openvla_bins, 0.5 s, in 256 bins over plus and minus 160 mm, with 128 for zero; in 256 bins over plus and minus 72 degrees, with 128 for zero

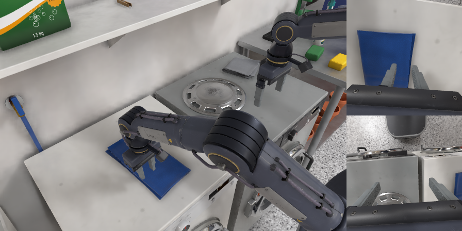R 311 -68 854, 4 75 66, -75 45 -48, 110. L -85 179 849, 7 72 69, -70 53 -48, 34. Camera 757, -3 -75 -66

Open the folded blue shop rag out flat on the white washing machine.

128 128 128 128 128 128 255 127 146 141 128 126 126 80
